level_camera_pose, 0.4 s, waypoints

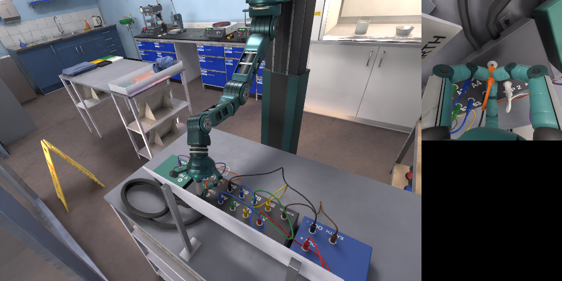R -90 601 502, 3 100 -4, 20 3 98, 8, tips 0 -12 136, 9 5 136, -12 7 136. Base. Camera 1503, -7 60 79, 99 12 0
R477650375503600496520503598008t500500500i500500500m500500500 B500500500

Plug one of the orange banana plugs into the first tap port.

R478651375503600496520503598000t500510493i488493489m514492489
